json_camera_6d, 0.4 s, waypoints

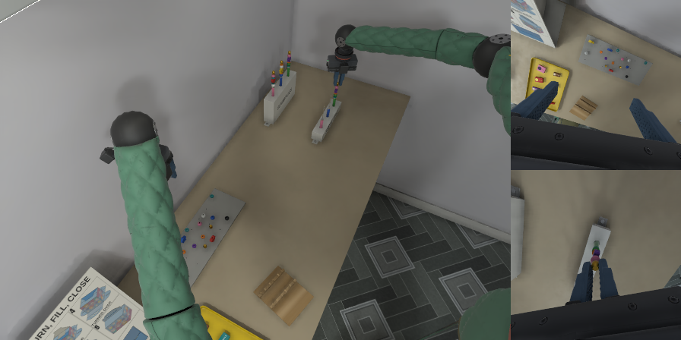R 345 -367 1456, 3 60 80, 100 -5 1, 11. L -230 55 845, 2 60 80, 33 -76 56, 110. Base. Camera 1123, -2 -60 -80
{"right": {"position": [0.345, -0.367, 1.456], "rotation": [-0.050, -0.798, 0.601, 0.998, -0.055, 0.010], "gripper": 0.011}, "left": {"position": [-0.230, 0.055, 0.845], "rotation": [-0.943, -0.252, 0.219, 0.333, -0.756, 0.564], "gripper": 0.110}, "base": [0.000, 0.000, 0.000]}

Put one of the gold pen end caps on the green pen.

{"right": {"position": [0.347, -0.366, 1.459], "rotation": [0.247, -0.777, 0.579, 0.969, 0.182, -0.169], "gripper": 0.009}, "left": {"position": [-0.230, 0.055, 0.844], "rotation": [-0.943, -0.252, 0.219, 0.333, -0.756, 0.563], "gripper": 0.110}, "base": [0.000, 0.000, 0.000]}
